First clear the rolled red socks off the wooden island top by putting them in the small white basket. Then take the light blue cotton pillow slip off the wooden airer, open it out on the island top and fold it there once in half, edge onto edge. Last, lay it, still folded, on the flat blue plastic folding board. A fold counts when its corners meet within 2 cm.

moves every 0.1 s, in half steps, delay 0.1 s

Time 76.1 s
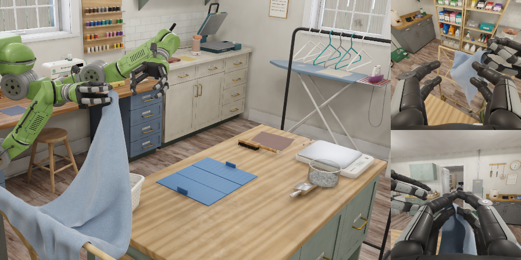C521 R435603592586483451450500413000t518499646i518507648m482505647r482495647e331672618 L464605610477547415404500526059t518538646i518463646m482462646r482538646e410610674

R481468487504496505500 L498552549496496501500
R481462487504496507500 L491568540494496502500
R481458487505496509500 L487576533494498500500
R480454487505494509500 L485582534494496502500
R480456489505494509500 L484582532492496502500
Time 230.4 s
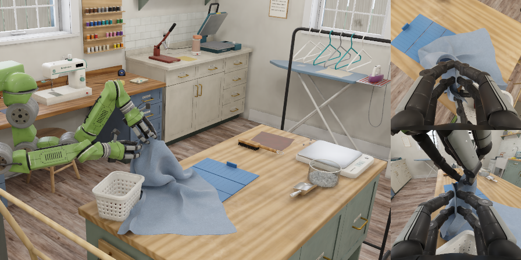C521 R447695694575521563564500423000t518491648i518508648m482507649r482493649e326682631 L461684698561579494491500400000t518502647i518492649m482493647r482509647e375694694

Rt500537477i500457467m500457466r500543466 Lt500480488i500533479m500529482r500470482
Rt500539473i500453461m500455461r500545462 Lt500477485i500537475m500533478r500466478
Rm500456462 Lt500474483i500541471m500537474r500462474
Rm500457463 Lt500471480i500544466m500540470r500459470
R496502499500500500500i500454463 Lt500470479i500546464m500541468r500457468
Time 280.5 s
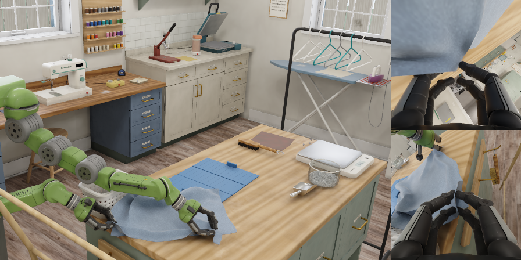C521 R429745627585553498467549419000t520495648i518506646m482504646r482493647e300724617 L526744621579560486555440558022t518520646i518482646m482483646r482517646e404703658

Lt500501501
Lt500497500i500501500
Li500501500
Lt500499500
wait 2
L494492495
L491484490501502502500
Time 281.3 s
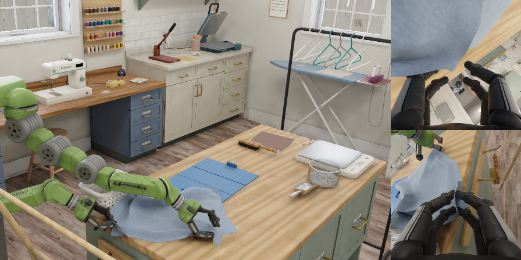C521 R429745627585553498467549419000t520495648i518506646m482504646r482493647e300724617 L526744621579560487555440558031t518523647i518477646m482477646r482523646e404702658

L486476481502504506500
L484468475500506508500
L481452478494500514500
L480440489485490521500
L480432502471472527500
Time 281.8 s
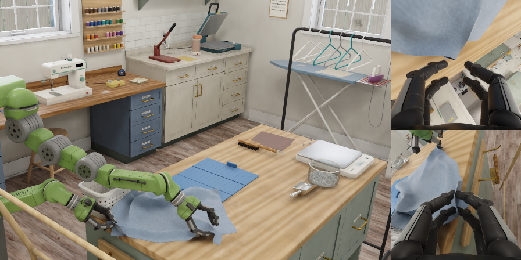C521 R429745627585553498467549419000t520495648i518506646m482504646r482493647e300724617 L523736616574566484560446559031t518523647i518477646m482477646r482523646e406696656

L481436512455456532500
L484456517446442528500
Re504498499 L489476518441434526500e510472507
L488490516440430524500e510482505
L490488515440430522500
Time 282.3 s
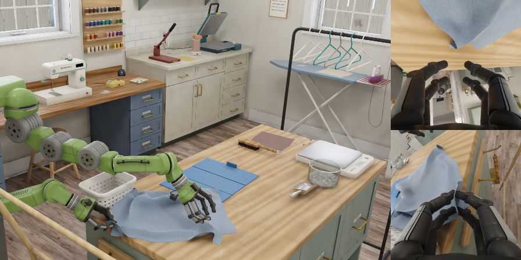C521 R429745627585553498467549419000t520495648i518506646m482504646r482493647e300724617 L520726619564575484532493594030t518523647i518477646m482477646r482523646e408687657

L492488515440428522500
L490496515442428521500
L490496515444426521500
L489502514444426521500
L491502513445426520500
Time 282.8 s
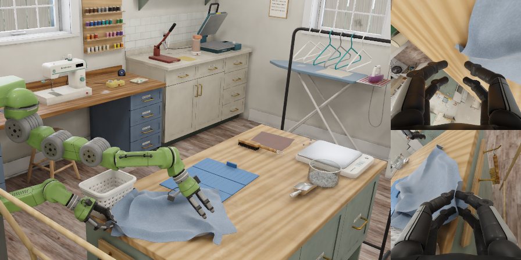C521 R429745627585553498467549419000t520495648i518506646m482504646r482493647e300724617 L519725623559579484466543584030t518523647i518477646m482477646r482523646e409683659

L491502513445426520500
L491504513445424520500
L489504514445424520500
L491504511447424518500
L491506511447422518500
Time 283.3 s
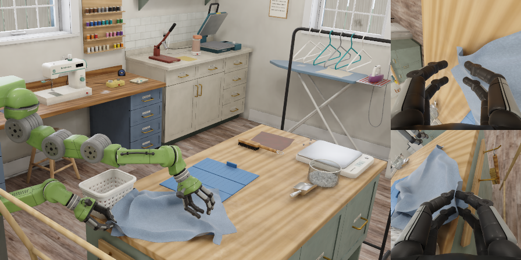C521 R429745627585553498467549419000t520495648i518506646m482504646r482493647e300724617 L518727626555582483420558517030t518523647i518477646m482477646r482523646e410681661

L490508509447420520500
Re504498499 L492508507447418520500e502506501
L491510505449420517500e501516502
L491510505449420517500e501512502
L492508507451422517500e501496502
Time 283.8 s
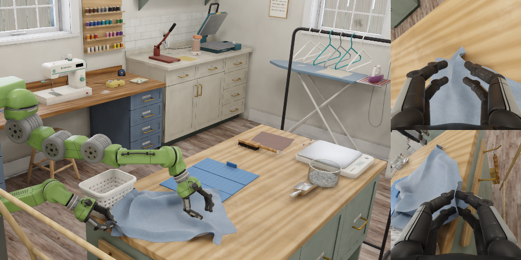C521 R429745627585553498467549419000t520495648i518506646m482504646r482493647e300723617 L517730628553583483429533437030t518523647i518477646m482477646r482523646e410682662

Re504508501 L490512507453426516500e499494502
Re504506501 L491506505464442513500e501502502
Re504502501 L493504504478462509500e504512501
L496496501488482503500
hold
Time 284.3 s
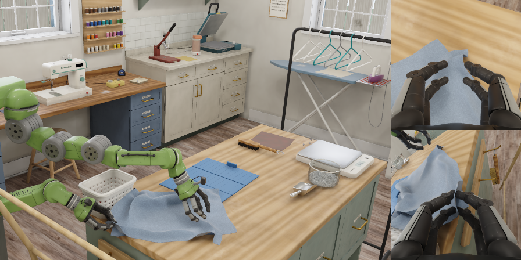C521 R429745627585553498467549419000t520495648i518506646m482504646r482493647e300724617 L516732629552584484469501405030t518523647i518477646m482477646r482523646e410684662

hold
hold
L492508488496494499500
L492520471489488499500
L491532457484484496500
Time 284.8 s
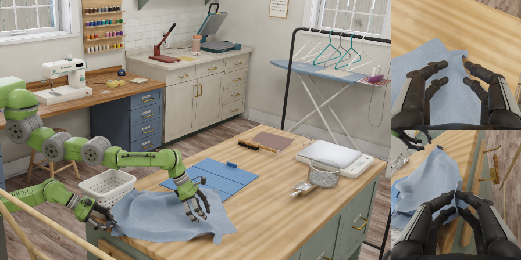C521 R429745627585553498467549419000t520495648i518506646m482504646r482493647e300724617 L516734626553583483474497404030t518523647i518477646m482477646r482523646e409685661

L490536451482482497500
L488536458485484498500
L488530468489488499500
L487526483494494500500
L486524494498498501500
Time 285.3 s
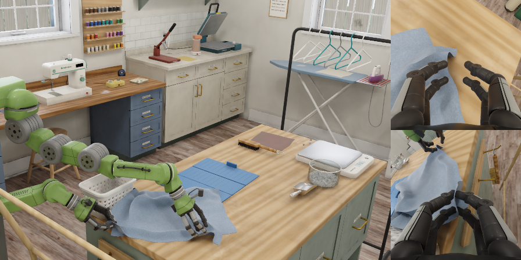C521 R429745627585553498467549419000t520495648i518506646m482504646r482493647e300724617 L514743617555581480485486402030t518523647i518477646m482477646r482523646e407690657

L485520500501500502500
L485520500501500504500
L485516498501500504500
L485510498501502504500
L481504499502502508500
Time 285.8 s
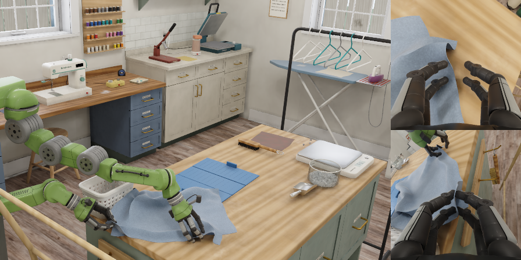C521 R429745627585553498467549419000t520495648i518506646m482504646r482493647e300724617 L512748616553582481486486402030t518523647i518477646m482478646r482523646e406693657

L475500499503502510500
L468500497506502513500
L463500496506502515500
L461500495507502517500m500499501
L462500497505502515500m500499501
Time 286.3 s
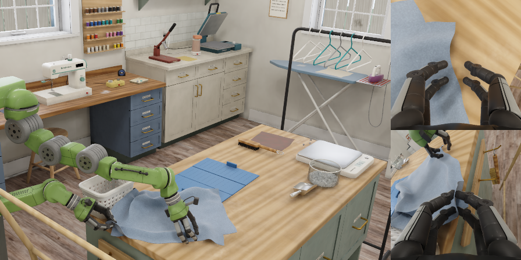C521 R429745627585553498467549419000t520495648i518506646m482504646r482493647e300724617 L505749616543589484485489402030t518523647i518477646m482478646r482523646e406689656

L466500498504502513500
L471502500503502512500m500499501
L481500499
hold
L494500500m500498500
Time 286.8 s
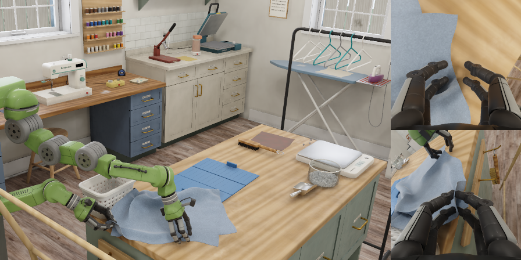C521 R429745627585553498467549419000t520495648i518506646m482504646r482493647e300724617 L500749615536592486485491402030t518523647i518477646m482477647r482523646e406687655

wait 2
L496500501500500500500
hold
L504498501499500496500m500498501
L513498502498498492500
L522498504494498487500
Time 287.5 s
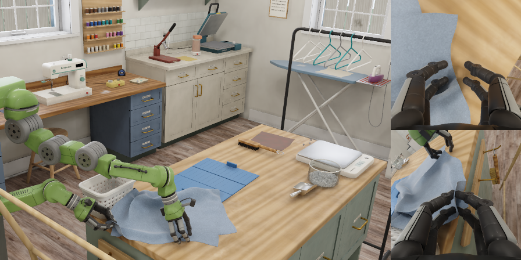C521 R429745627585553498467549419000t520495648i518506646m482504646r482493647e300724617 L500749615537592485485491402030t518523647i518477646m482477646r482523646e406687655

L526498505494498485500
L529498506493498483500
L529498506495498483500
L529498506494496481500m500497501
L529498506492496481500
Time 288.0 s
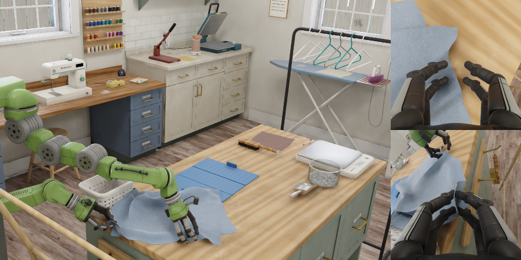C521 R429745627585553498467549419000t520495648i518506646m482504646r482493647e300724617 L508749616548586482485488402030t518523647i518477646m482478646r482523646e406692657

L524498505493498483500
L520498505496500487500
L511498503497500490500m500497501
hold
hold
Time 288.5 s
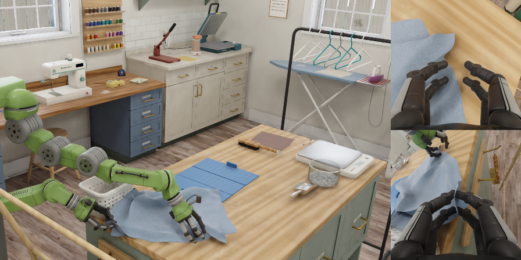C521 R429745627585553498467549419000t520495648i518506646m482504646r482493647e300724617 L514748617557579480485485402030t518523647i518477646m482478646r482523646e406695658

hold
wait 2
L498492501500500500500m500496501
L498482501
L498468501501500502500m500497501
L496462501m500501500
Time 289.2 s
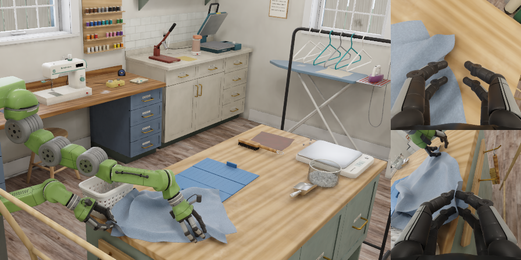C521 R429745627585553498467549419000t520495648i518506646m482504646r482493647e300724617 L514746617557580480486485402030t518523647i518477646m482474647r482523646e406693658

L496470501m500503499
hold
hold
hold
L496476522503500503500t500503500i500497500m500497500r500503500
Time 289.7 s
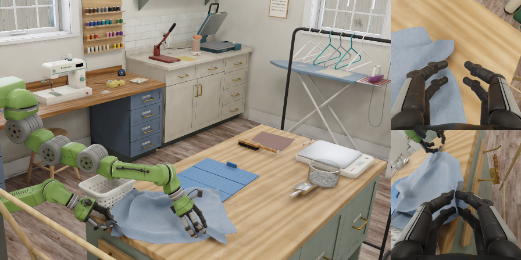C521 R429745627585553498467549419000t520495648i518506646m482504646r482493647e300724617 L514742617556580480486485402030t518523647i518477646m482477646r482523646e407691658

L497458547506500507500t500509500i500492500m500491500r500509500
L498448571509500510500t500514500i500486500m500486500r500514500
L498452586510500514500t500512500i500488500m500488500r500513500
L499454596510500514500r500508500
L500462600510498512500
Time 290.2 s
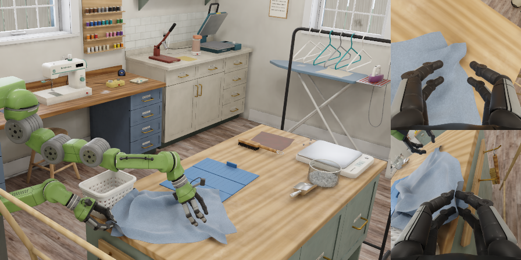C521 R429745627585553498467549419000t520495648i518506646m482504646r482493647e300724617 L515733633550585485486491401056t518537647i518464646m482464647r482536647e410682665

L501472602509496508500
L501480604508496506500
L501486604507496504500
L503484608507496504500
L500488606507494504500
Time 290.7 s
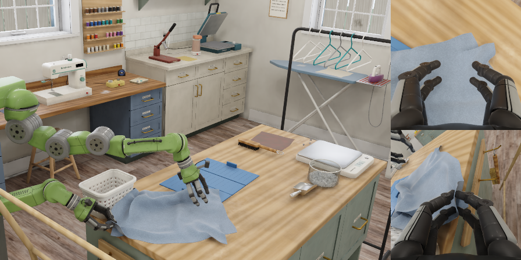C521 R429745627585553498467549419000t520495648i518506646m482504646r482493647e300724617 L517727660545589493490497401060t518538647i518463646m482463647r482538647e412677676

L499490604505492503500
L496496606502490501500
L494500608502488499500
L494502606502486499500
L495502597500488500500
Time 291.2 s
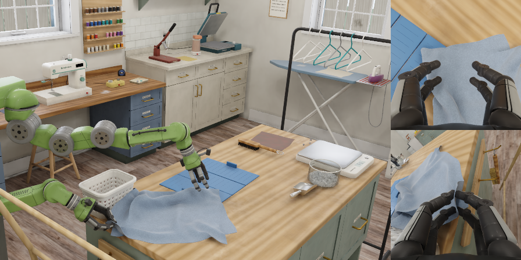C521 R429745627585553498467549419000t520495648i518506646m482504646r482493647e300724617 L518727687544590499498500400060t518538647i518463646m482462647r482538647e413676689

L495498574500490500500
L494500550
L494498523502496499500
hold
hold
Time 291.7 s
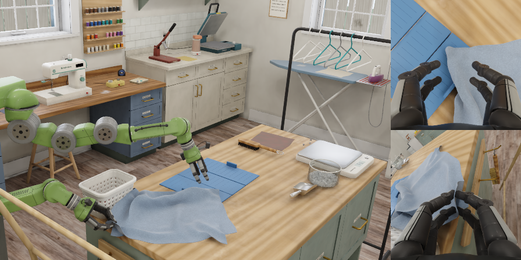C521 R429745627585553498467549419000t520495648i518506646m482504646r482493647e300724617 L518727702544590502504500400060t518538647i518463646m482462647r482538647e413675694

hold
hold
Re504498501 L506508505502502493500e502522501
L515518508503502489500
L524532512505502482500
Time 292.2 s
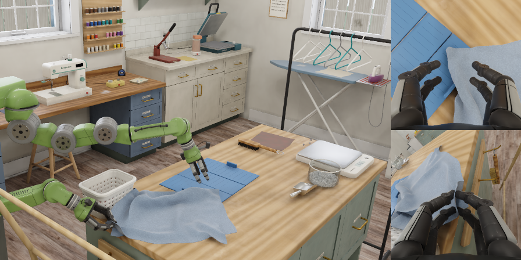C521 R429745627585553498467549419000t520495648i518506646m482504646r482493647e300724617 L519729702546589502504501400060t518538647i518463646m482462647r482538647e413678694

L533536511508504477500
L526542511506504479500
L519534509506502484500
L512532505502500487500
L506528500501500489500
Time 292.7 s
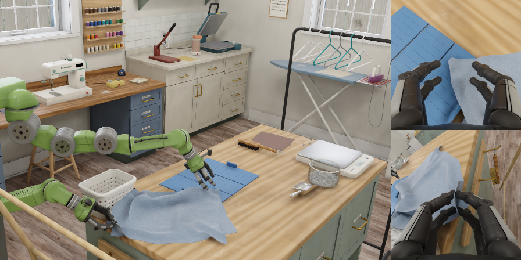C521 R429745627585553498467549419000t520495648i518506646m482504646r482493647e300723617 L527738705559581505502505400060t518538647i518463646m482462647r482538647e413689695

L502526499502500491500
L500526500502500493500
L500522500502500493500
Re504498501 L498516501500500494500e498524501
Le498516501
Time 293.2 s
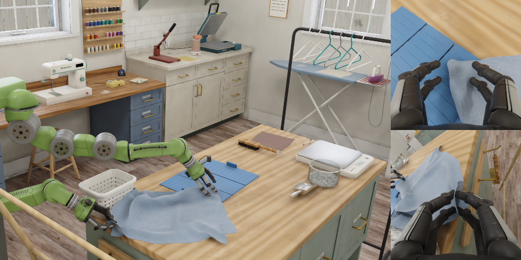C521 R429745627585553498467549419000t520495648i518506646m482504646r482493647e300723617 L529745705564577506502506400060t518538647i518463646m482462647r482538647e411695694

L496498501
L496496499
hold
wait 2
Lt500495500i500505500m500505500r500495500
hold
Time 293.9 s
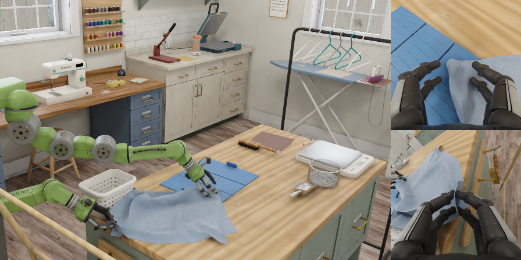C521 R429745627585553498467549419000t520495648i518506646m482504646r482493647e300723617 L529746705565576506502506400058t518537647i518463646m482463647r482537647e411696694

Lt500495500i500505500m500505500r500495500
Lt500495500i500505500m500505500r500495500
Lt500495500i500505500m500505500r500495500
Lt500495500i500505500m500505500r500495500
Lt500495500i500505500m500505500r500495500
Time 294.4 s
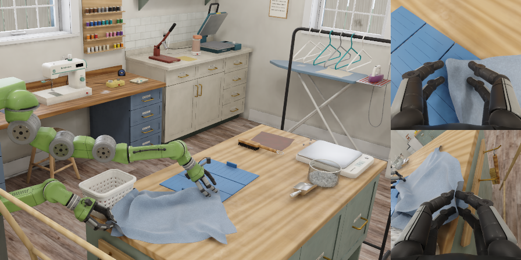C521 R429745627585553498467549419000t520495648i518506646m482504646r482493647e300723617 L529746705565576506502506400042t518529647i518471647m482471647r482530647e411696694

Lt500495500i500505500m500505500r500495500
Lt500495500i500505500m500505500r500495500
Lt500495500i500505500m500505500r500495500
Lt500495500i500505500m500505500r500495500
Lt500495500i500505500m500505500r500495500
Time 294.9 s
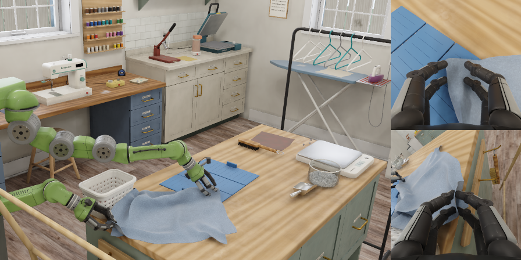C521 R429745627585553498467549419000t520495648i518506646m482504646r482493647e300723617 L529746705565576506502506400028t518521647i518478646m482478647r482523647e411696694

Lt500495500i500505500m500505500r500495500
Lt500495500i500505500m500505500r500495500
Lt500495500i500505500m500505500r500495500
Lt500495500i500505500m500505500r500495500
Lt500495500i500505500m500505500r500495500
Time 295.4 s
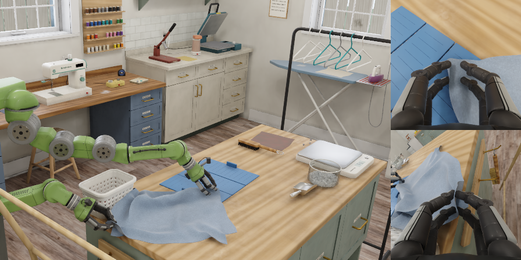C521 R429745627585553498467549419000t520495648i518506646m482504646r482493647e300723617 L529746705565576506502506400013t518514647i518485647m482484647r482516647e411696694

Lt500495500i500505500m500505500r500495500
Lt500495500i500505500m500505500r500494500
Lt500495500i500505500m500505500r500494500
Lt500495500i500505500m500506500r500494500
Lt500495500i500505500m500506500r500494500
